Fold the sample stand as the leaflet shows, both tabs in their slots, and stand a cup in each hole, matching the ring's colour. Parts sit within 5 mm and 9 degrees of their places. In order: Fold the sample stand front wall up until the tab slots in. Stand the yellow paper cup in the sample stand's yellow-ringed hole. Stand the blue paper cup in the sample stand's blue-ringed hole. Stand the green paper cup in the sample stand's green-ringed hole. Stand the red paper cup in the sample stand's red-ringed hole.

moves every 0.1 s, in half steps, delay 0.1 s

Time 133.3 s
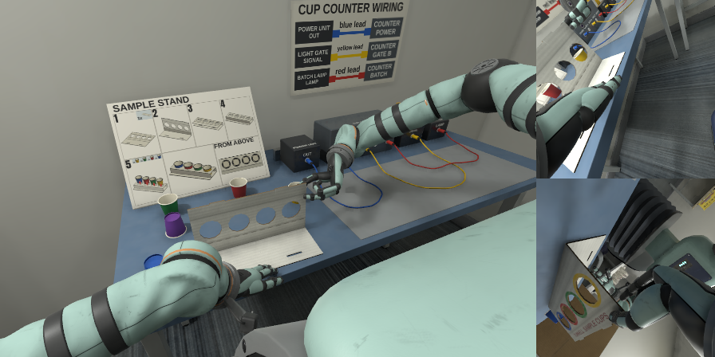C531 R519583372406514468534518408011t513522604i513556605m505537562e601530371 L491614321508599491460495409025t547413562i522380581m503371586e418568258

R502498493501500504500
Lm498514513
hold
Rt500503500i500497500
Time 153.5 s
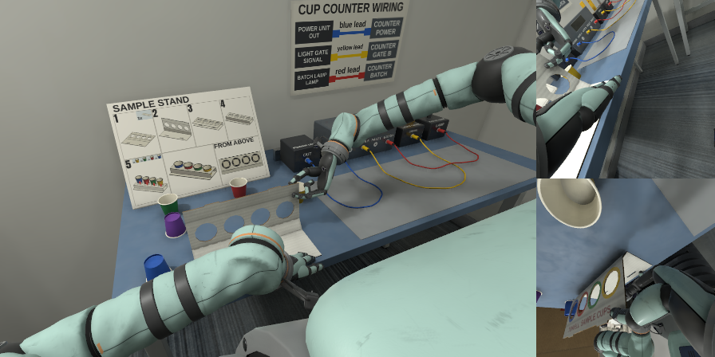C531 R514585377408507462527582449005t514527604i513552605m506537557e603525371 L511614328508599492460496408025t546413562i522380581m504371585e431579277

Rt499500500i499500500
hold
R501496497503500501500
R501496497508500504500
R499498496512498504500
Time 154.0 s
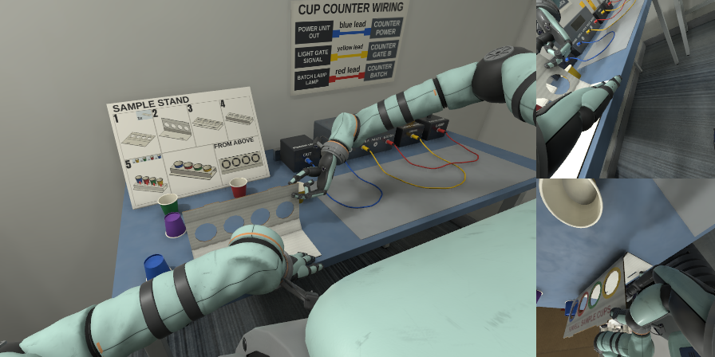C531 R514585377408506462526583451006t514526604i513552605m506537557e603525371 L511614328508599491460495408024t546413562i522380581m504371586e431578277

R499500498517498507500 Lm498518515
R499500498520500508500t500501500
R501500496522500508500
R501500496522498508500
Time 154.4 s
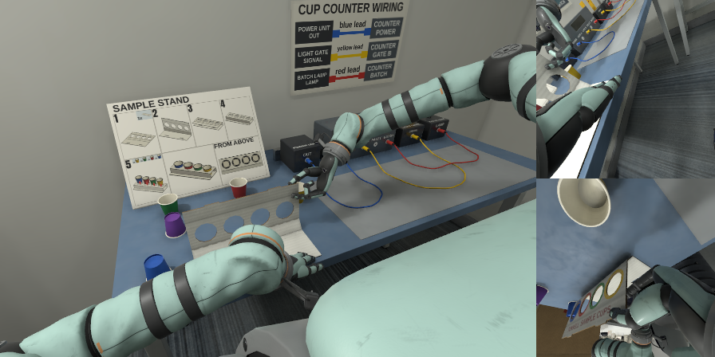C531 R514585377408507462522590462006t515526604i513553605m506537557e605524371 L511614328508599491460495408024t546413562i522380581m504371586e431578277

R499498498522498509500t498502500
R499498498520498510500e508492497
R499498498520500508500i500498499
R499500498522500508500t496502499
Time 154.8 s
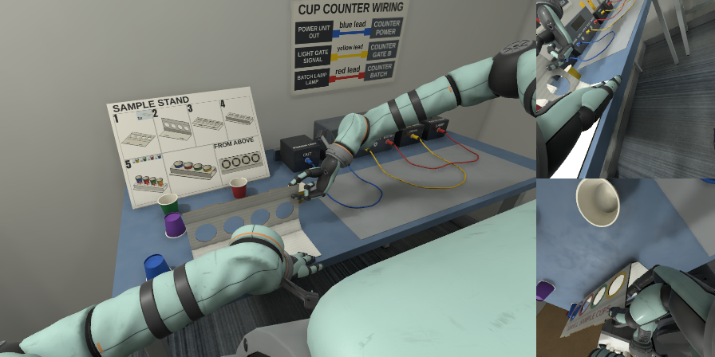C531 R514585376408506462516596477006t516526604i513553606m506537557e608523370 L511614328508599491460495408024t546413562i522380581m504371586e431578277

R501500497522498508500
R501498497522498509500
R501498497522498509500t494501499
R502498499522498509500t493501499i500497499
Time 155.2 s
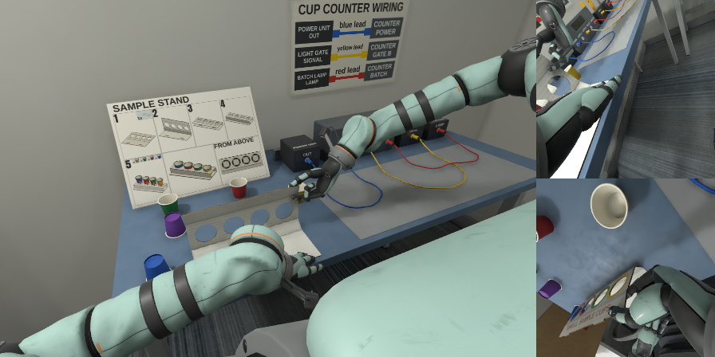C531 R514586376408507462510599493006t517527604i513554605m506537557e611522369 L511614328508599491460495408024t546413562i522380581m504371586e431578277

R500498500522498509500i500496499
R499498498522498508500t492499501i500498500m500500505
R501498497522498509500t495500500i501496499
R502498499522500509500t495505499i501492498m500500502 Lm499517515
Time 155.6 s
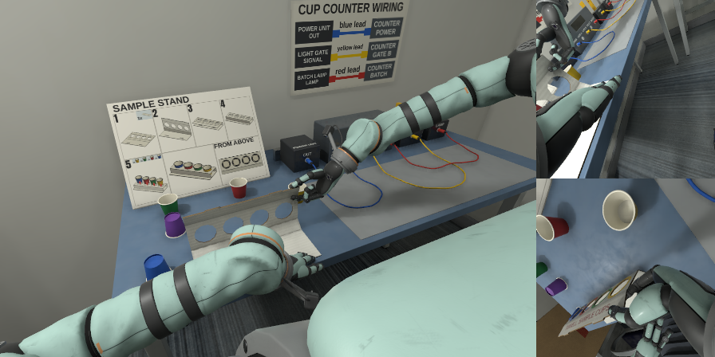C531 R514586376408507462504600508006t518527604i512554605m506536559e613522369 L511614328508599491460495408024t546413562i522380581m503371586e431578277

R499500498522500509500t495506498i502490497m500500497
R501500497522498509500t493504499i501493498m500500497
R502498499522498509500t493503499i501495499m500500497
R502498499524498509500t493502500i501497500m500500497
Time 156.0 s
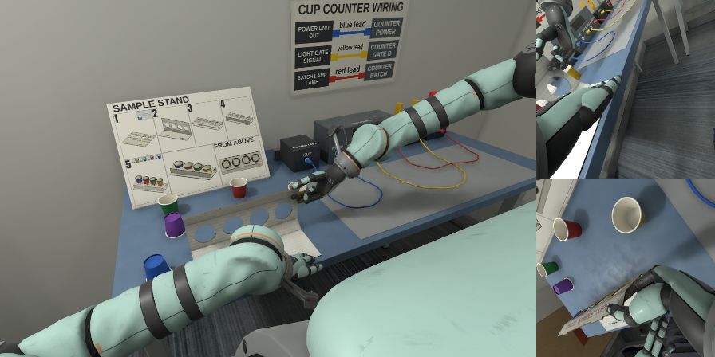C531 R514586375407506463498597523003t520528604i513551604m506537558e616523368 L511614328508599491460495408025t546413562i522380581m503371586e431578277

R502498499524498509500
R502498499522498509500t492501500i500498500
R502498499517498507500i500499500m499500501
R502498499510498505500t492500500
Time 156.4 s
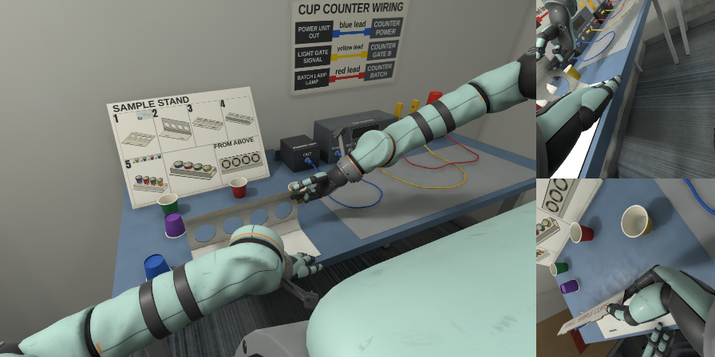C531 R515586374407506463491592537004t521528604i513552605m506537556e617523368 L511614328508599491460495408025t546413562i522380581m503371586e431578277

Rt492499500i500500499m500500503
hold
Rt492498500i500501500m500500503
hold
hold
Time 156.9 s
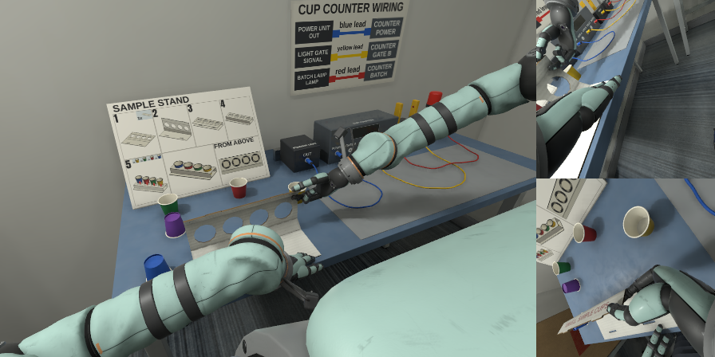C531 R515586374407506463490591539003t521528604i513552605m505536559e618524368 L511614328508599491460495408025t546413562i522380581m504371586e431578277

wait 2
R499496503497500499500m500500501
R499496504490500495500
R499496504482498491500
R497496505478498491500
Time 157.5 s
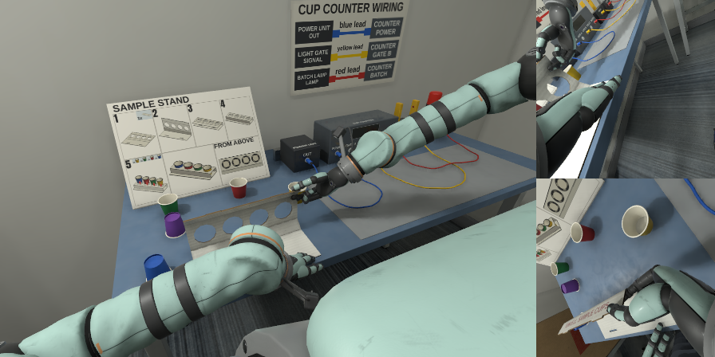C531 R515586375407506463492593536004t520528604i513552605m505536561e617524368 L511614328508599491460495408025t546413562i522380581m503371586e431578277

R497496505475500489500
R497496505475500487500
R497496503473500488500
R499496503473500488500
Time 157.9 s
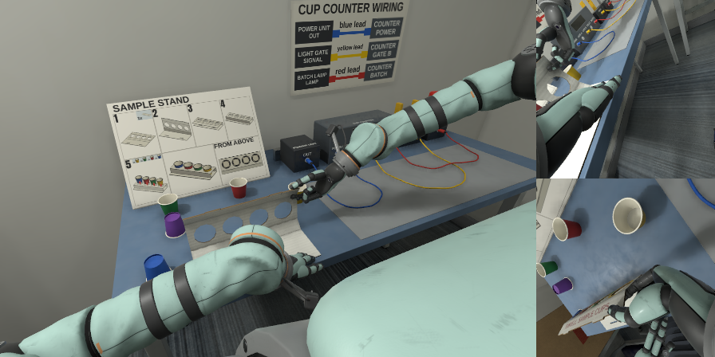C531 R514586376408507461500598517005t518527604i513552605m505536561e615523368 L511614328508599491460495408025t546413562i522380581m503371586e431578277

R501496502475500489500e480496505
R499496503475502489500m500500501
R499496503473502488500
R499496503473502488500
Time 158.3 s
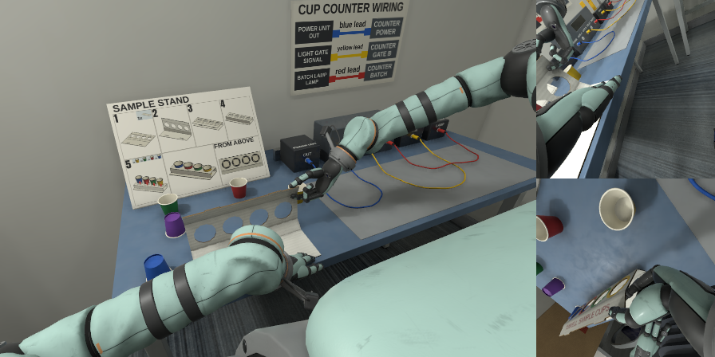C531 R514586376408507461509600497005t516526604i513552605m505536561e611523369 L511614328508599492460496408025t546413562i522380581m504371586e431579277

R500496500473502488500t497499500i500501500
R499494498475500487500t498498500i500502500
R500494500475500489500i500502500m500500501 Lm499517514
R499496498475502489500t499498500i500503500
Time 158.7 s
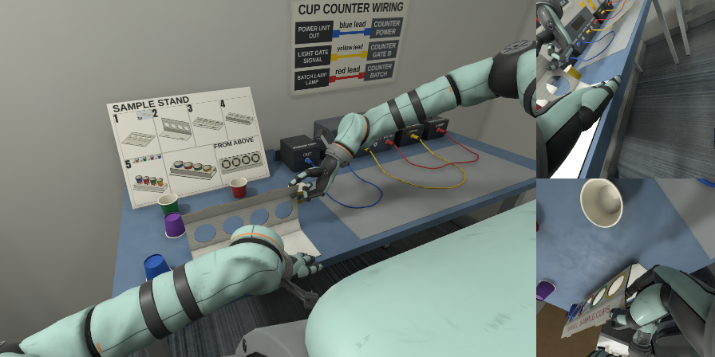C531 R514585377408507461518595476007t514525604i513553605m505536562e607523370 L511614328508599492460496408024t546413562i522380581m504371586e431578277

R501496497478502491500
R501496497485500494500i500501500
R499498498493500498500
hold
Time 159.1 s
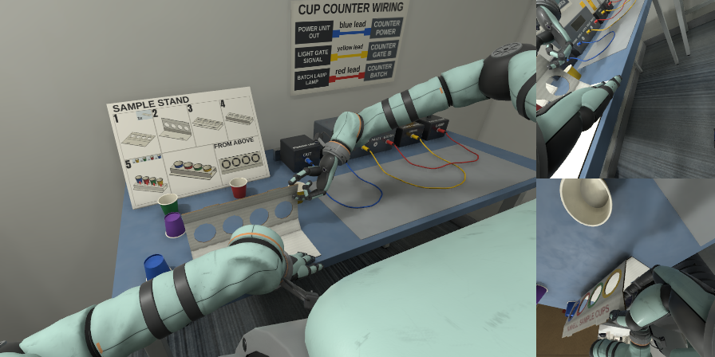C531 R514585377408507460523589461010t513524604i513556605m505536563e605524371 L511614328508599492460496408024t546413562i522380581m504372586e431578277

hold
R509496501t500498500i500502500
R516494505t500496500i500504500
R524494509t500495500i500505500
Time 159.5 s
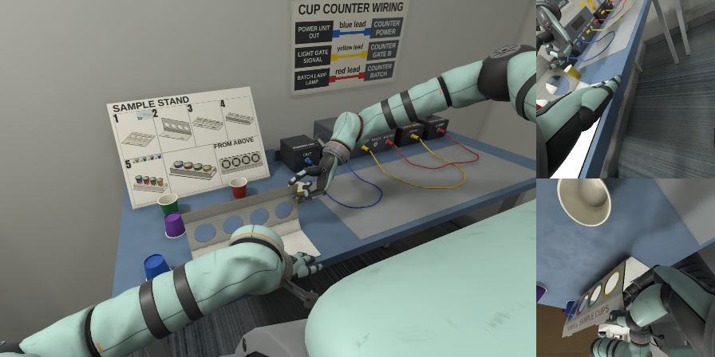C531 R514585377408506461523589460010t513523604i513556605m505536563e605524370 L511614328508599492460496408024t546413562i522380581m504372586e431578277

R529492511502498499500i500503500
R524488509509490497500
R514484504520482495500e489472498
R507482502526478495500
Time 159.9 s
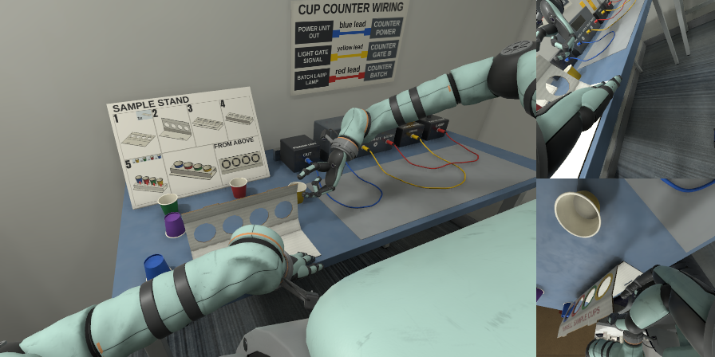C531 R520583379410508458525590463017t513519604i513560605m505536563e608523370 L511614328508599492460496408024t546413562i522380581m503372586e431578277

R503480501528478495500
R503480501528476495500
R504482501528476495500
R504482501527476497500
